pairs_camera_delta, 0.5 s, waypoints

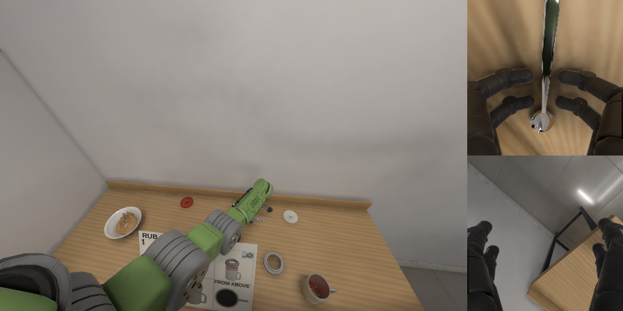R 883 392 367, 24 71 67, -80 53 -27, 126, tips 18 -74 147, 18 74 147, -18 74 147, -18 -74 147. L 89 328 891, -17 70 69, -39 59 -70, 26, tips 18 21 130, 18 -21 131, -18 -20 131, -18 21 131. Base. Head 6 41. Camera 839, 0 -75 -66

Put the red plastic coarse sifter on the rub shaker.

R: position x=+0 y=+0 z=+0 thumb thumb_x=+0 thumb_y=+0 thumb_z=+0 index index_x=+0 index_y=+0 index_z=+0 middle middle_x=+0 middle_y=+0 middle_z=+0 ring ring_x=+0 ring_y=+0 ring_z=+0 | L: position x=+1 y=-12 z=-9 grip=+1 thumb thumb_x=+0 thumb_y=+1 thumb_z=+0 index index_x=+0 index_y=-1 index_z=+0 middle middle_x=+0 middle_y=+0 middle_z=+0 ring ring_x=+0 ring_y=+0 ring_z=+0
